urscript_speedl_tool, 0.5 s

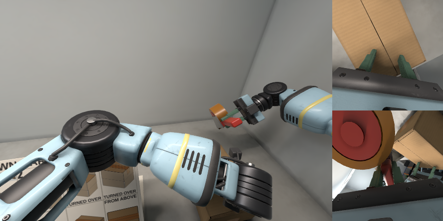R 246 334 405, -83 52 -18, 52 62 -59, 22. L 194 441 196, 20 90 39, 89 0 -46, 55. Base. Head 0 34. Camera 1360, 0 56 83, 100 0 0

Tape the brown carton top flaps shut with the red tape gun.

speedl(in_tool([-0.013, -0.072, 0.035, 0.25, -0.32, 0.47]), a=5) # right
rq_move(255) # right
speedl(in_tool([0.000, 0.000, 0.000, 0.00, 0.00, 0.00]), a=5) # left
rq_move(127) # left
set_base([0.000, 0.000, 0.000])
set_head([0.00, 0.00])
